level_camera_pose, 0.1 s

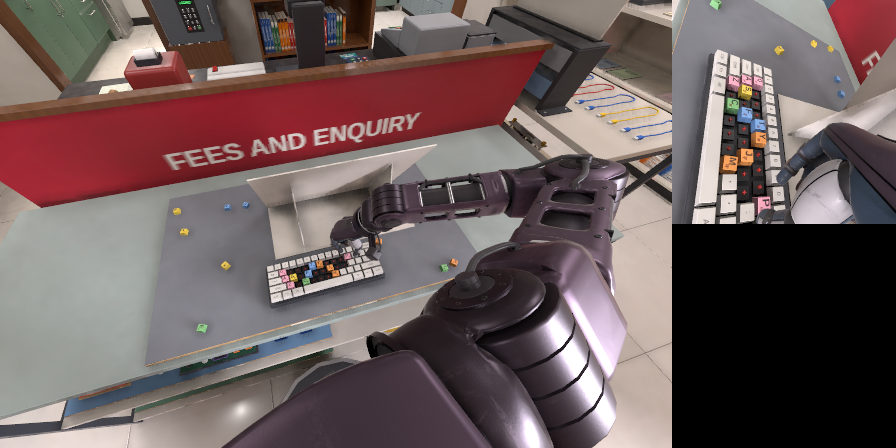R 28 526 296, 15 99 -5, -91 16 38, 14, tips 13 20 105, 13 58 105, 5 37 63, -9 34 55, -18 33 50. Base. Head -34 54. Camera 626, 0 81 58, 100 0 0
R507632324515599495409516538014t500500500i500500500m500500500r500500500l500500500 B500500500 E500500

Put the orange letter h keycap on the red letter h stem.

R521631328515599493424516562014l499500499
